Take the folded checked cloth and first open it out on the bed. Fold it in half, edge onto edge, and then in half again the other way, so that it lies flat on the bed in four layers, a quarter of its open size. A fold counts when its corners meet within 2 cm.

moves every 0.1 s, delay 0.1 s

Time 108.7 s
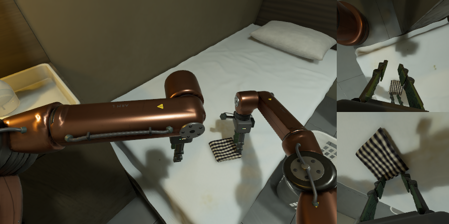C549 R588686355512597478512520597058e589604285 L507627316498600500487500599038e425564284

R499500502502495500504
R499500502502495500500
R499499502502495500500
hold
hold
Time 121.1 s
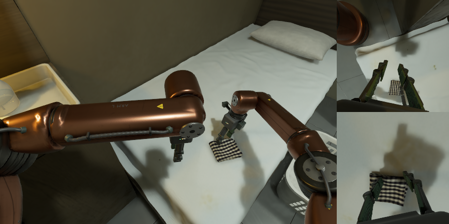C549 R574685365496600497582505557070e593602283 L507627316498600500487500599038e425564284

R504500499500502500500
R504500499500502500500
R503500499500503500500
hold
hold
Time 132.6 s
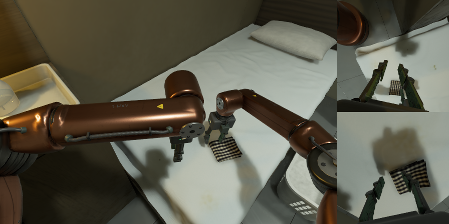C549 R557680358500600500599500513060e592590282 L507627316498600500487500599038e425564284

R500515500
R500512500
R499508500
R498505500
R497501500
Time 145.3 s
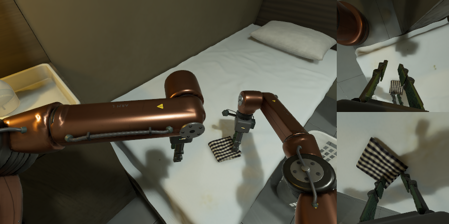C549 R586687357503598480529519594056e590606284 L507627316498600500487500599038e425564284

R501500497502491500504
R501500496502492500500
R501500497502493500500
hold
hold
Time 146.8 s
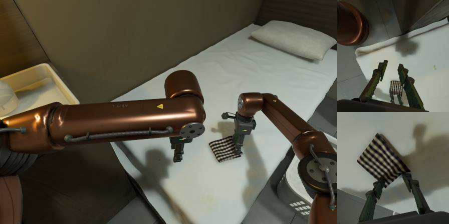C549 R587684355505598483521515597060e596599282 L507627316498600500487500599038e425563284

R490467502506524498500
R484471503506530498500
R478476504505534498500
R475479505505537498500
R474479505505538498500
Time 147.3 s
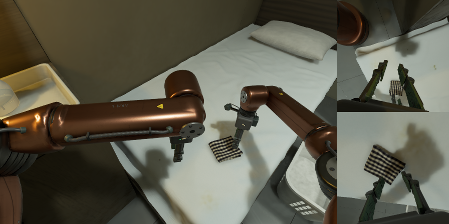C549 R582673356503599489553507584060e598591280 L507627316498600500487500599038e425564284

R473479505505538498500
R474480505505538499500e493481498
R474480505506538499500
R475480505505537500500
R475481505505535500500
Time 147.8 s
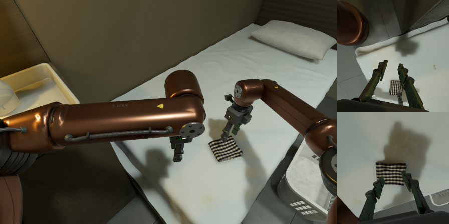C549 R572666359502600495588501547060e595584279 L507627316498600500487500599038e425564284

R479484505504529501500
R484488503503523501500
hold
R495496500
R498498500500503500500
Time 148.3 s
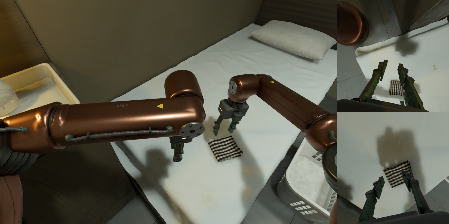C549 R565661360500600500599500515060e594581279 L507627316498600500487500599038e425564284

hold
hold
hold
hold
R505507500500498500497
R510517501501496500500
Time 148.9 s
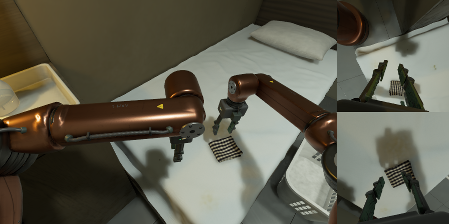C549 R565660360500600499599500513060e594581279 L507627316498600500487500599038e425564284

R519531503501493499500
R525543505501491499495
R523547504501491499500
R517546503
R509537501
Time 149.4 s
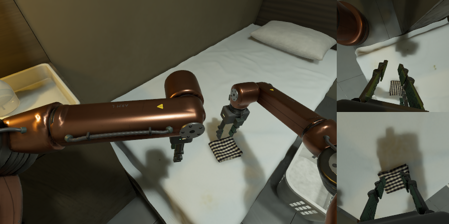C549 R572674361501600500597499523052e596589280 L507627316498600500487500599038e425564284

R504527501
R501520500
R500515500
R498510499
R497505498
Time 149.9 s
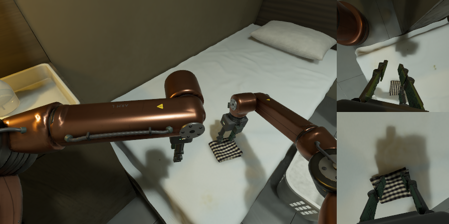C549 R574684362501600501597499525052e596594281 L507627316498600500487500599038e425564284

R496502497
R496501497
R496501497
R496501497
R495500497
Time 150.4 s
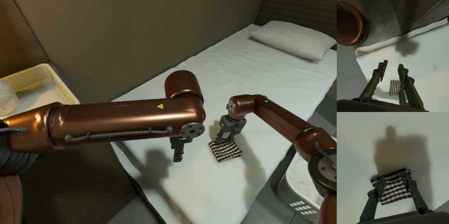C549 R572685361501600501597499524052e597594281 L507627316498600500487500599038e425564284

R495500497
hold
hold
hold
hold
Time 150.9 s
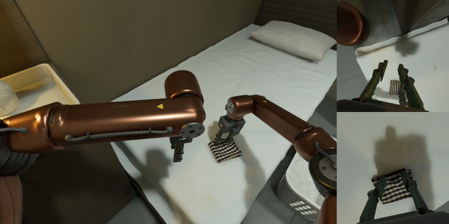C549 R571685361501600501597499524052e597594281 L507627316498600500487500599038e425564284

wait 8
R499500499
R498501498499499500500
R497501498
R498501498
R500500498
R502500498
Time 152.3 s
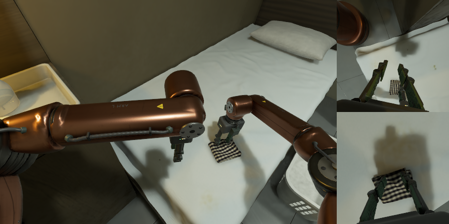C549 R570685360501600500597499525051e596594281 L507627316498600500487500599038e425564284

R504499499
R503493499
R503486500
R502477501500501500500
R502469504500502500504
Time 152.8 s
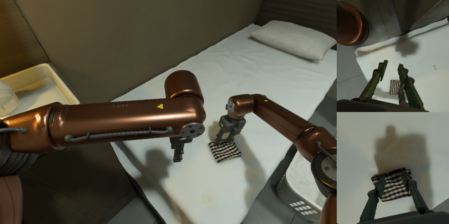C549 R571682360501600500597499525052e597592280 L507627316498600500487500599038e425564284

R504457509500504500500e493482499
R507446513500506500507e489481501
R508438516500507501500e486481502
R508436517500507501500
R507445514500506501500
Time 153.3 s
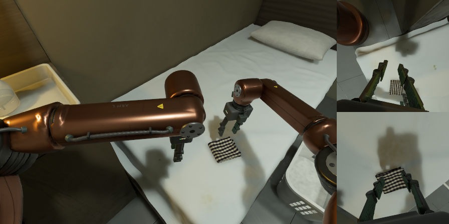C549 R574662365500600500598500518059e594585281 L507627316498600500487500599038e425564284

R506457511
R503473506500503500500
hold
hold
hold
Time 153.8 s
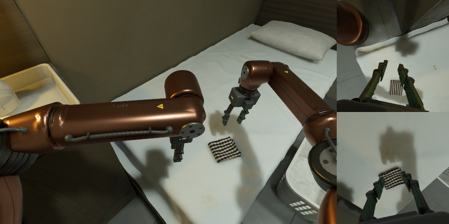C549 R575651368500600500599500514059e590583282 L507627316498600500487500599038e425564284

hold
hold
R500499500
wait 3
R500507500499500500500
R500517500499500500497
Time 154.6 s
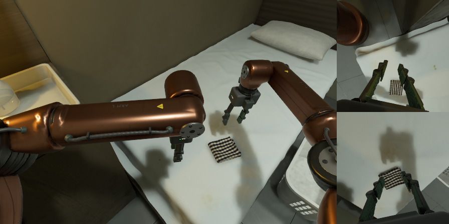C549 R575651368500600500599500514059e589584282 L507627316498600500487500599038e425564284

R499533500497500500500
R498546501497500499495
R498554501496500499500
R498556501496500499500
R499548501
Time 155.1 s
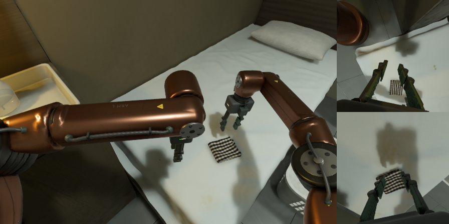C549 R575668368501600495599500514053e585595285 L507627316498600500487500599038e425564284

R499537501498500500500
R499522500
hold
hold
R500500500
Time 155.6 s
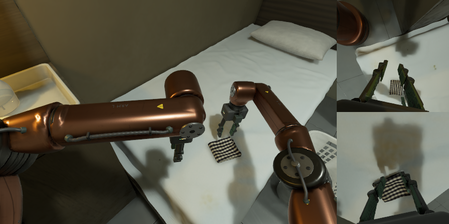C549 R574678368501600493599500514053e583602287 L507627316498600500487500599038e425564284

hold
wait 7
R497504500502501500500
R494509501504501500500
R493513502505501500500
R494514502
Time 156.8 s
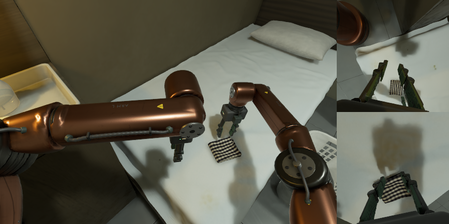C549 R574680369501600495599500513053e585601286 L507627316498600500487500599038e425564284

R496514501
R498514500
R500513499501500500500
R500512499
hold
